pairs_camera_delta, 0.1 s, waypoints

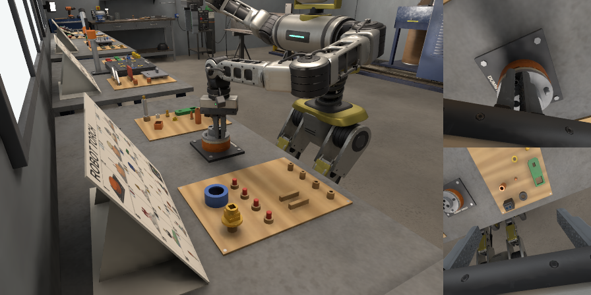R -111 -442 1128, 2 90 44, -30 -42 86, 110. L -5 -43 964, 3 90 44, -99 -5 16, 8. Base. Camera 1236, -2 -90 -44

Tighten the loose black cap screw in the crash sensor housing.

R: position x=+0 y=+0 z=+0 | L: position x=+0 y=+0 z=-1 rotation rx=+0.0 ry=+0.5 rz=+0.3 grip=-8 | base forward=+0 left=+0 turn_left=+0.0
